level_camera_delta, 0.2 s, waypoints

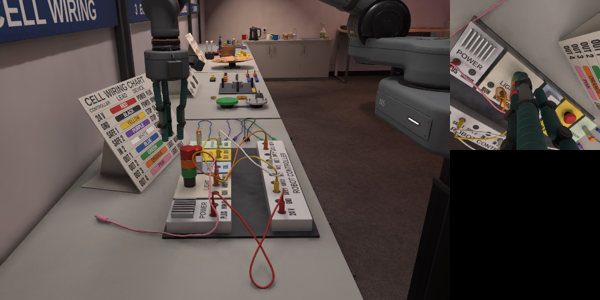R -137 282 817, -1 100 -3, -99 -1 12, 28. Base. Camera 475, -1 37 93, 100 2 0

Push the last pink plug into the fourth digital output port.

R471499474513488507500 B500500500
